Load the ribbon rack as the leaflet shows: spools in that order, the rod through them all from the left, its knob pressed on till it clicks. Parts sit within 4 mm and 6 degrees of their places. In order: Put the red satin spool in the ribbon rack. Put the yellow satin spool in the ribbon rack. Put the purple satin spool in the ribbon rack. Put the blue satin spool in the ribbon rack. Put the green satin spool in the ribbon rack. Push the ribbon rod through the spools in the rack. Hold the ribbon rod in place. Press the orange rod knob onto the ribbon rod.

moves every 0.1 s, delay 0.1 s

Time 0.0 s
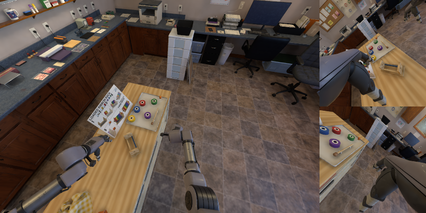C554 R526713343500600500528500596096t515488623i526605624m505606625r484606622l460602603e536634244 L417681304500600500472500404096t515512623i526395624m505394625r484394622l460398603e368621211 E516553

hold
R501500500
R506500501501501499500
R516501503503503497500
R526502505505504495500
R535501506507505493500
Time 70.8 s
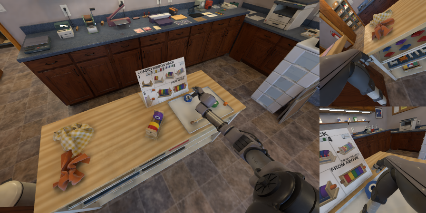C552 R558673415444571544556493583096t512476617i525600625m505600626r480645597l456622586e594634295 L391682199500600500567500426096t515512623i526395624m505394625r484394622l460398603e443622108 E458552

R503517507500500500500
R504514506
R503509504
R501504502
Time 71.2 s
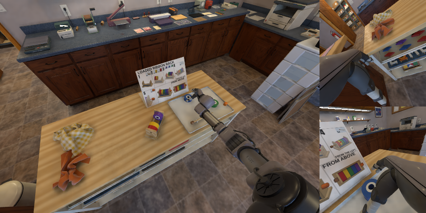C552 R560680418444570544556493583096t512476617i525600625m505600626r480645597l456622586e587636297 L391682199500600500567500426096t515512623i526395624m505394625r484394622l460398603e443622108 E458552

hold
hold
hold
Rt500499500
Rt501510505
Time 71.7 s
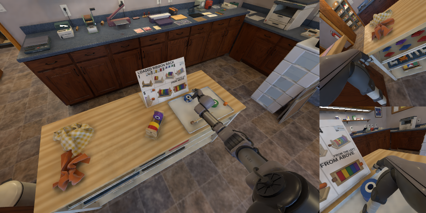C552 R560681419444570544556493582096t512476617i525600625m505600626r480645597l456622586e586636298 L391682199500600500567500426096t515512623i526395624m505394625r484394622l460398603e443622108 E458552

Rt501511505
Rt501511505
Rt501508503
Rt501506502
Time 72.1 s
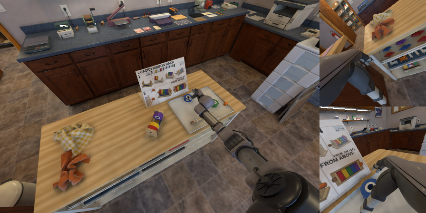C552 R560681419444570544556493582096t513487622i525600625m505600626r480645597l456622586e586636298 L391682199500600500567500426096t515512623i526395624m505394625r484394622l460398603e443622108 E458552

Rt501507501
Rt500504501
Rt500501500
Rt500498500
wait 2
R500501500t500501500
R500504500
R500506500
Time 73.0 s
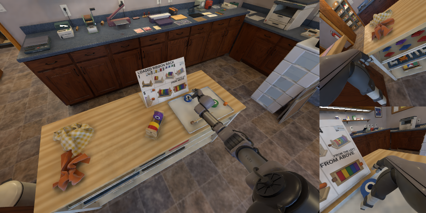C552 R560681419444570544556493582093t513492624i525600625m505600626r480645597l456622586e586636298 L391682199500600500567500426096t515512623i526395624m505394625r484394622l460398603e443622108 E458552

R500506500t500499500
R500506501
R500506501
R500506500t500501500
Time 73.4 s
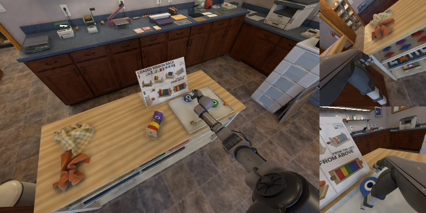C552 R560683419444570544556493582093t514492624i525600625m505600626r480645597l456622586e584636298 L391682199500600500567500426096t515512623i526395624m505394625r484394622l460398603e443622108 E458552

R500506499
R500506499
R500505500t500499500
R500505501
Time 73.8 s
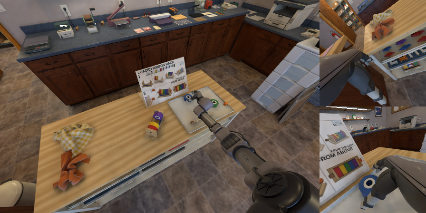C552 R560686419444570544556493582092t514493624i525600625m505600626r480645597l456622586e582637298 L391682199500600500567500426096t515512623i526395624m505394625r484394622l460398603e443622108 E458552

R500506501
R500506500t500501500
R500505500t500502500
R500505500
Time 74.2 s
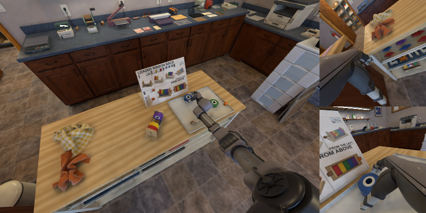C552 R560689419444570544556493582093t513492624i525600625m505600626r480645597l456622586e580637299 L391682199500600500567500426096t515512623i526395624m505394625r484394622l460398603e443622108 E458552

R500505500t500499500
R500504500
hold
Rt500501500
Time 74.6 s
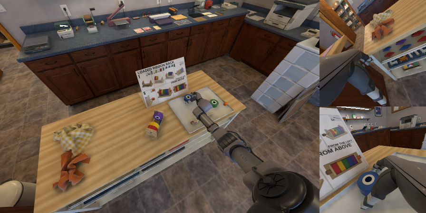C552 R560691419444570544556493582093t513492624i525600625m505600626r480645597l456622586e578637299 L391682199500600500567500426096t515512623i526395624m505394625r484394622l460398603e443622108 E458552

Rt500502500
Rt500501500
Ri499494501m500487500
Rt501509502i499493501
Rt503520504i499493501m500488500
Ri500495500
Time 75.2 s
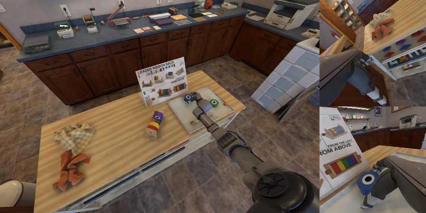C552 R560691419444570544556493582083t514495624i525595626m505590626r480645597l456622586e578637299 L391682199500600500567500426096t515512623i526395624m505394625r484394622l460398603e443622108 E458552

Rt502512502i500496500
Ri500497499m500498499
Rt500502500i500496500m500496499
Ri499494500m500494499
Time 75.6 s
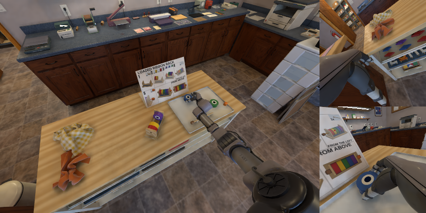C552 R560691419444570544556493582065t516509628i524591626m505586626r480645597l456622586e578637299 L391682199500600500567500426096t515512623i526395624m505394625r484394622l460398603e443622108 E458552

Ri499491500m500493499
Ri499491500m500493499
Ri499491500m500495500
hold
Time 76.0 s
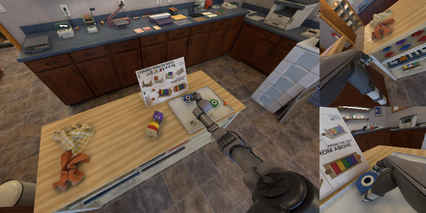C552 R560691419444570544556493582064t516506627i524586626m505582625r480645597l456622586e578637299 L391682199500600500567500426096t515512623i526395624m505394625r484394622l460398603e443622108 E458552

hold
R499497500
R499494500
R500488498
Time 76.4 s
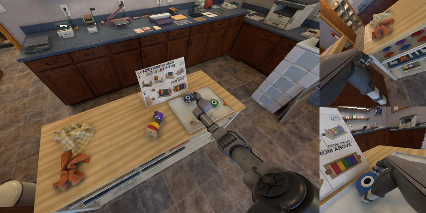C552 R560690419444570544556493582064t516504627i524584626m505580625r480645597l456622586e578637299 L391682199500600500567500426096t515512623i526395624m505394625r484394622l460398603e443622108 E458552

R500482497
R500479496
R498479495500499499500
R494480493501496496500
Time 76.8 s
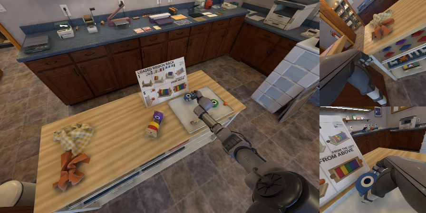C552 R560684418445571544557493582064t516504627i524584626m505580625r480645597l456622586e585637297 L391682199500600500567500426096t515512623i526395624m505394625r484394622l460398603e443622108 E458552

R491482490502493493500
R488482487503491490500
R485482485504490488500
R484484483505489488500
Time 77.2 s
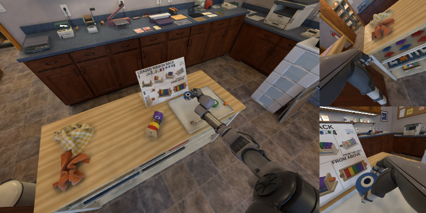C552 R557676414447574542550487586064t516503627i524584626m505580625r480645597l456622586e593636294 L391682199500600500567500426096t515512623i526395624m505394625r484394622l460398603e443622108 E458552

R484485483504488488500
R484483482504488487500
R484482483504489487500
R485483484504489487500
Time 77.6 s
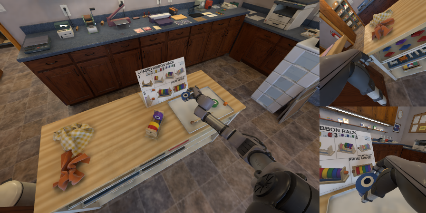C552 R550668406457582539528471592064t516503627i524584626m505580625r480645597l456622586e599634290 L391682199500600500567500426096t515512623i526395624m505394625r484394622l460398603e443622108 E458552

R484485484504488487500
R483488483504488487500
R481491482504488487500
R480494482504489487500
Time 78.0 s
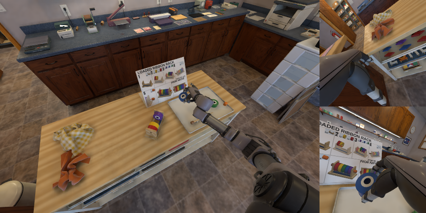C552 R544662399467586538508463592064t516503627i524584626m505580625r480645597l456622586e602633289 L391682199500600500567500426096t515512623i526395624m505394625r484394622l460398603e443622108 E458552

R479496481504489487500
R479496482504489488500
R478495483504488487500
R479495483504488487500
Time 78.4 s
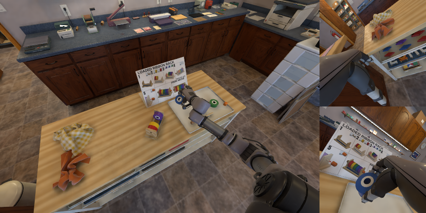C552 R534660390479590539482457588064t516503627i524584626m505580625r480645597l456622586e600637286 L391682199500600500567500426096t515512623i526395624m505394625r484394622l460398603e443622108 E458552

R479496483504489487500
R480497483504489487500
R480497482504489488500
R479497482504489487500
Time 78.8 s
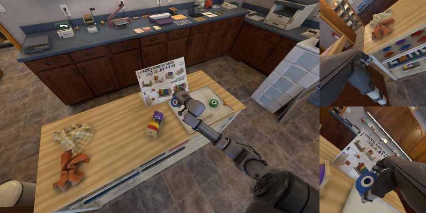C552 R526658383491590543458458580064t516503627i524584626m505580625r480645597l456622586e593643282 L391682199500600500567500426096t515512623i526395624m505394625r484394622l460398603e443622108 E458552

R479498484504489487500
R477497482504488487500
R478496481504488487500
R479497481504489487500
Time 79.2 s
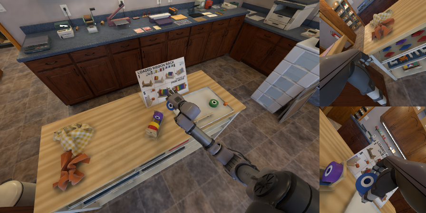C552 R516656375501588548437463568064t516503627i524584626m505580625r480645597l456622586e582649278 L391682199500600500567500426096t515512623i526395624m505394625r484394622l460398603e443622108 E458552

R480497481504489487500
R480497481504489486500
R480497481504489487500
R480497482504489487500
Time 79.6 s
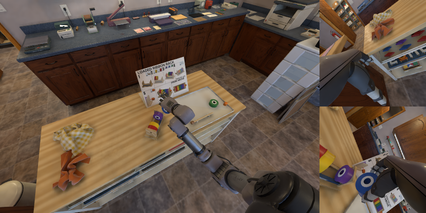C552 R508655367510583554420474554064t516503627i524584626m505580625r480645597l456622586e568655271 L391682199500600500567500426096t515512623i526395624m505394625r484394622l460398603e443622108 E458552

R481498484504489487500
R481499485504489487500
R482501485504490488500
R483506489503492491500
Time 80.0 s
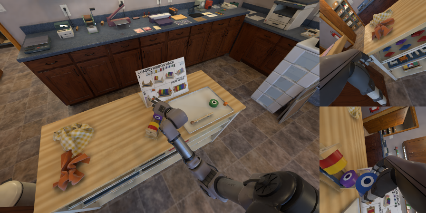C552 R499654359516577562408488538064t516503627i524584626m505580625r480645597l456622586e552657263 L391682199500600500567500426096t515512623i526395624m505394625r484394622l460398603e443622108 E458552

R486513494502495494500
R490518499501497496500
R493520501501498498500
R495521502501498498500
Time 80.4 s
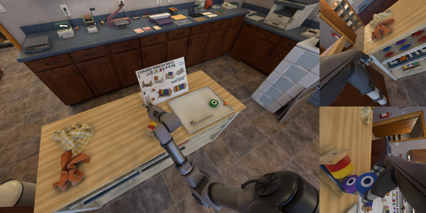C552 R493659356518573566405497530064t516503627i524584626m505580625r480645597l456622586e544657257 L391682199500600500567500426096t515512623i526395624m505394625r484394622l460398603e443622108 E458552

R495522502
R494520502500499499500
R493519502500499499500
R495514502500499499500
